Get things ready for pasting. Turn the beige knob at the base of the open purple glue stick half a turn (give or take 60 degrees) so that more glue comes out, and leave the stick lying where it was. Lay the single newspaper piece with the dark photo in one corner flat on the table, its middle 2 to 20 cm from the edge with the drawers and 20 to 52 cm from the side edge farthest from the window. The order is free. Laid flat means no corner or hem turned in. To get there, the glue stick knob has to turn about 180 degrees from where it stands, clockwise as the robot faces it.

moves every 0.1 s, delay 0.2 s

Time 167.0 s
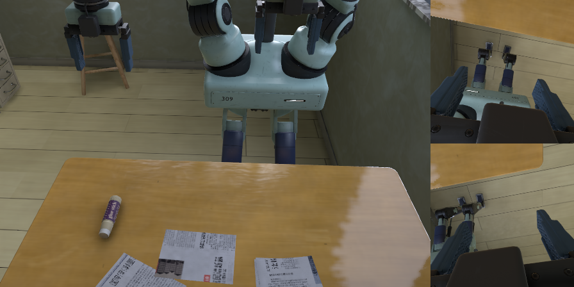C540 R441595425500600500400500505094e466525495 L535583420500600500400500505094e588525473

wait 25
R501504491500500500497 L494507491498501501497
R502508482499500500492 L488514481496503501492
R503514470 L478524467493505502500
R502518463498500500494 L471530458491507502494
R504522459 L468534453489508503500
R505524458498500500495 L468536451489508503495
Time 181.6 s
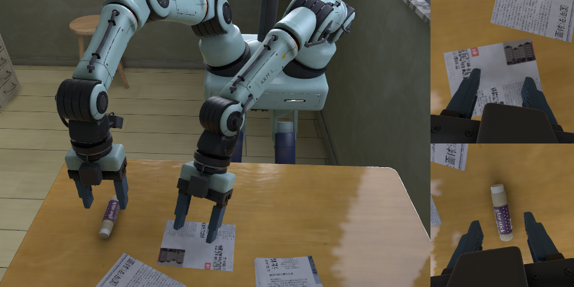C540 R445641370500600491400501505060e462566446 L489648357477585453410500544060e549574439

hold
hold
L500502500
L501504499
L501507499
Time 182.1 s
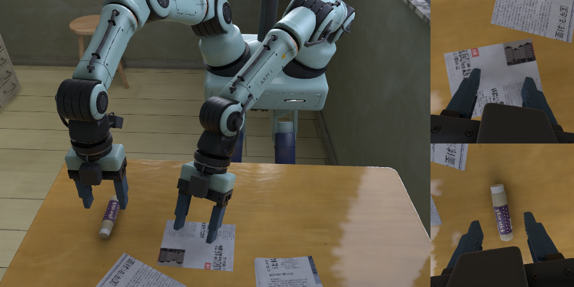C540 R445641370500600491400501505060e462566446 L489648357477585453410501544060e548573439

L501507499
L500507500
L501507500
L501507500
L501507499
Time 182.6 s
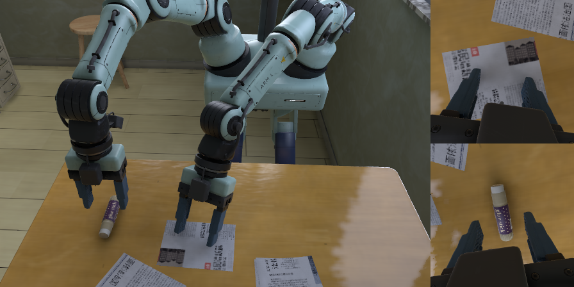C540 R445641370500600491400501505060e462566446 L490650356477585453410501544060e548575438

L500500500
hold
hold
L500500499
hold
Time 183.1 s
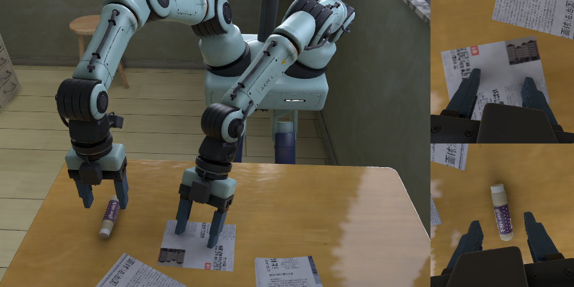C540 R445641370500600491400501505060e462566446 L490651356477585453410500544060e548575438

hold
L501502506501500500500
L501503514503500499500
L501504527506500497500
L501504535508500496500
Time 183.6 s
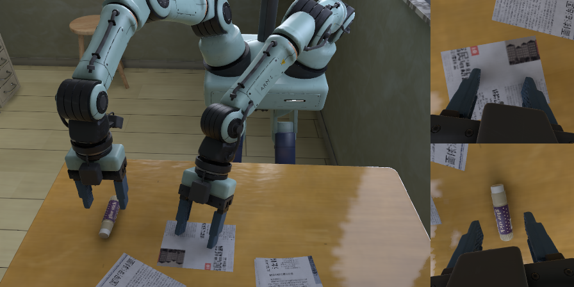C540 R445641370500600491400501505060e462566446 L490651358477585453410500544060e549574438

L502504541509500495500
L503504542509500495500
L503504542510500495500
L503503541510500495500
L502503535508500496500
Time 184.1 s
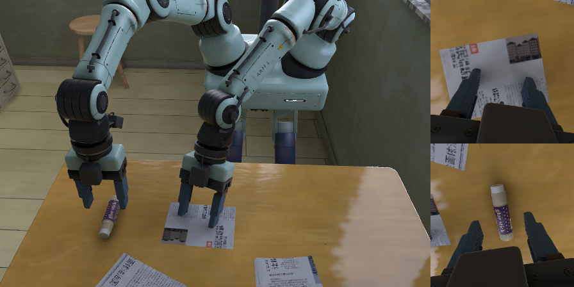C540 R445641370500600491400501505060e462566446 L491651372482591462410500544060e549564443

L501503528506500497500
L501503516504500498500
L501503508
hold
hold
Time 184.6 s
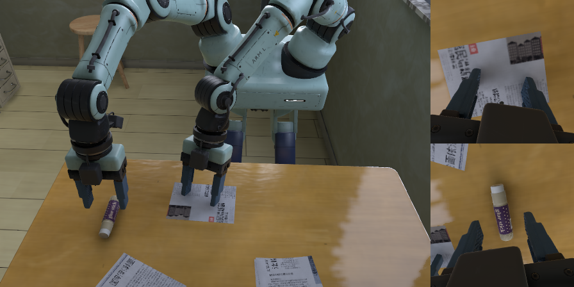C540 R445641370500600491400501505060e462566446 L492652384486595471410500544060e549560445

hold
hold
hold
hold
hold
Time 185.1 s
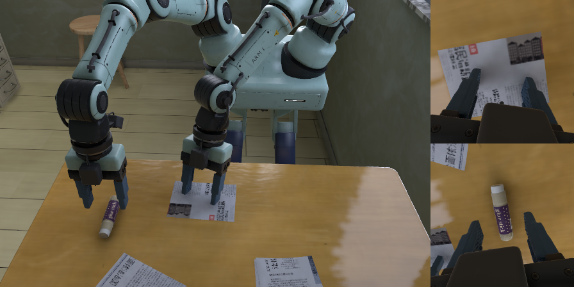C540 R445641370500600491400501505060e462566446 L492652385486595472410500544060e549560445

hold
hold
hold
hold
hold
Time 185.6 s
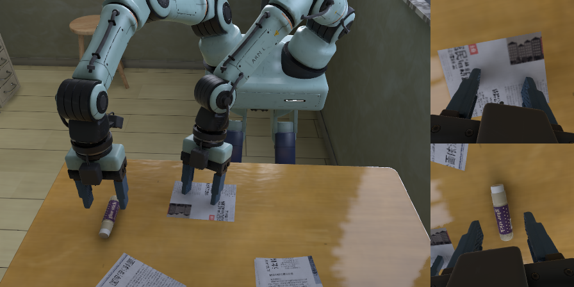C540 R445641370500600491400501505060e462566446 L492652385486595472410500544060e549560445

hold
hold
hold
hold
hold
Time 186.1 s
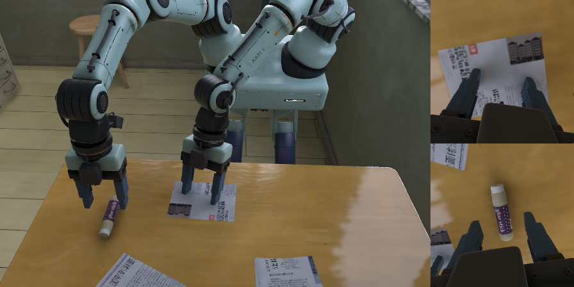C540 R445641370500600491400501505060e462566446 L492652385486595472410500544060e549560445

hold
hold
hold
hold
hold
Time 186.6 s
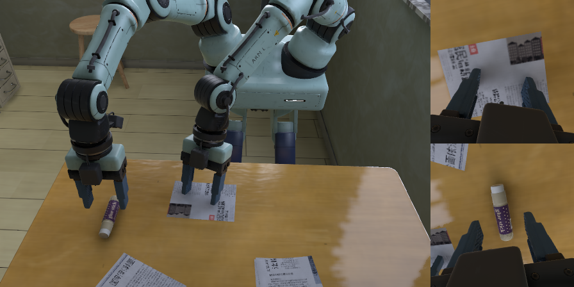C540 R445641370500600491400501505060e462566446 L492652385486595472410500544060e549560445

hold
hold
hold
hold
hold
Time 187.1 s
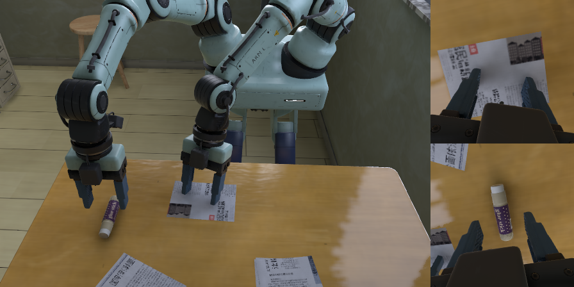C540 R445641370500600491400501505060e462566446 L492652385486595472410500544060e549560445

R500504500 L500495501500500499497
R499509499500500500492 L499486502501500500492
R499515500 L497475505502496504500
R499518499500500500493 L496468508504491509500
R501520500 L496466512505488512500
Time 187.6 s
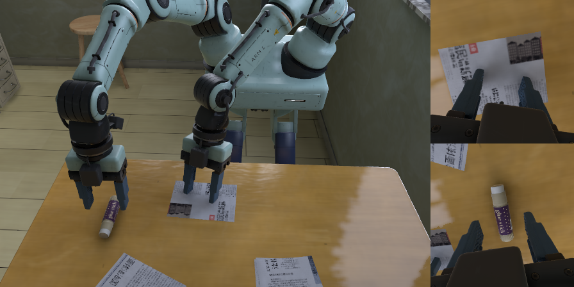C540 R445643370500600491400501505052e462567446 L491649385486595472410500544052e550558446

R501520499500499500497 L495467515505487513500
R501517499 L495473516505488512500
R500512499 L495479515504490509503
R500506500 L496488510502494506500
L498494505501498503495
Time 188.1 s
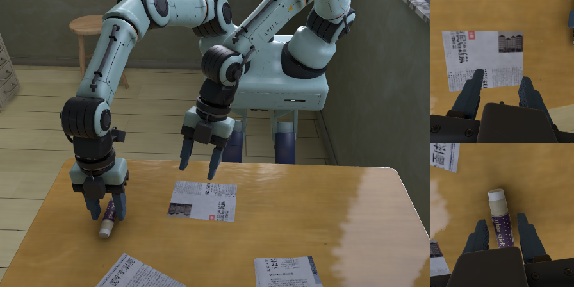C540 R445651370500600492400501504042e462571444 L489635391474593476405480525055e557549449

hold
R500500500500501500475
hold
hold
hold
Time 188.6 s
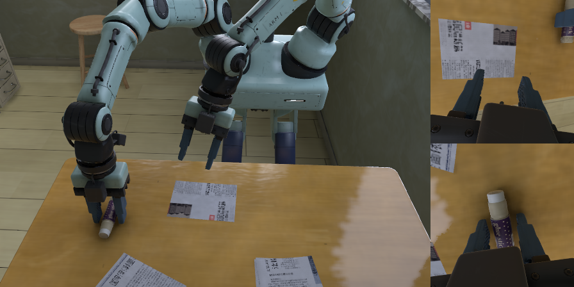C540 R445652370500600492400501504024e462571444 L489633393472593476405477523050e558547450

hold
R500500499500499500493
R500500499500499500504
hold
hold
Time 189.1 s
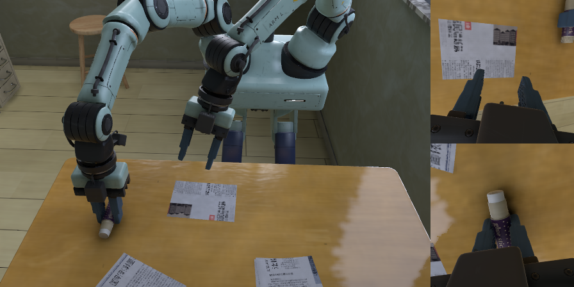C540 R445652370500600492400501504024e462571444 L489633393472593476405477524050e558547450

hold
hold
hold
R500495501 L498498502501498502500
R500488502501502500500 L497494504502495504503
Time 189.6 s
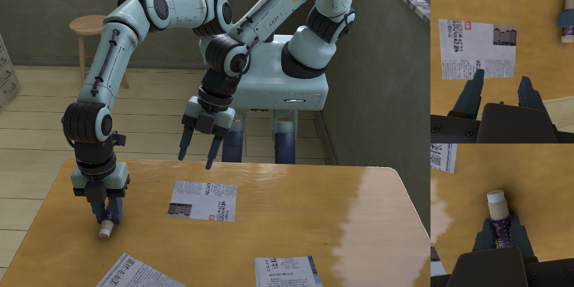C540 R445652369500600492400501504024e462571444 L489633393472593476405477524050e558547450

R502480505505507497500 L495488507503492507500
R504474509510514494500 L494484509503490509494
R508474514514519491500 L494481511504489511500
R510476518516521490500 L494481511505489511500
R513480521517522490500 L493480511505489511500
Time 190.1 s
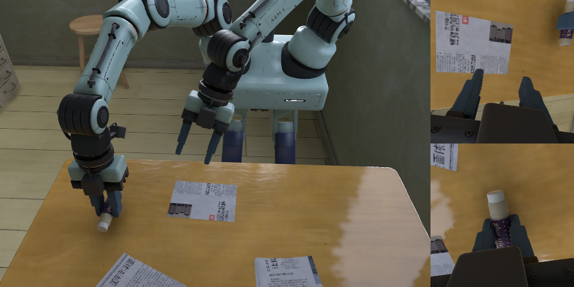C540 R446644372506600500402505518024e463572443 L487628396465591476406467511047e560544452

R514482524517522490500 L493481511505489511500
R515484525517522490500 L492481512504489511500
R515487526517522489500 L492482511504489511503
R516488526517522489500 L490482511504489511500
R516489527517522489500 L489484510505489511494
